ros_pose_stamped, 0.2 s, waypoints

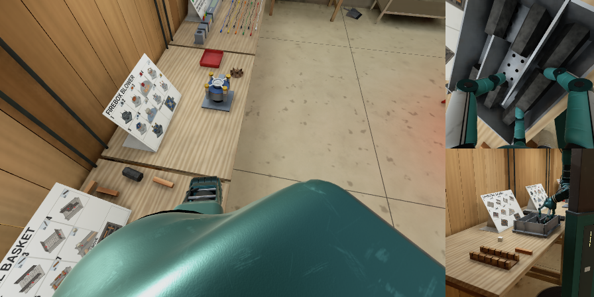R 158 124 93, 31 21 -93, -75 -54 -37, 83, tips 0 -37 152, 48 28 153, -49 28 152. Base. Camera 80 -46 853, 38 -35 -86, -67 -74 0
pose: {position: {x: 0.1583, y: 0.1243, z: 0.0926}, orientation: {x: -0.874, y: 0.447, z: -0.090, w: 0.168}}
gripper: {position: 0.0829}
thumb: {thumb_x: 0.0000, thumb_y: -0.0369, thumb_z: 0.1523}
index: {index_x: 0.0482, index_y: 0.0278, index_z: 0.1526}
middle: {middle_x: -0.0491, middle_y: 0.0283, middle_z: 0.1524}
base: {forward: 0.0000, left: 0.0000, turn_left: 0.000}

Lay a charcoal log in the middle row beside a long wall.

pose: {position: {x: 0.1575, y: 0.1249, z: 0.0835}, orientation: {x: -0.874, y: 0.447, z: -0.090, w: 0.168}}
gripper: {position: 0.0679}
thumb: {thumb_x: 0.0000, thumb_y: -0.0367, thumb_z: 0.1523}
index: {index_x: 0.0345, index_y: 0.0200, index_z: 0.1515}
middle: {middle_x: -0.0352, middle_y: 0.0204, middle_z: 0.1514}
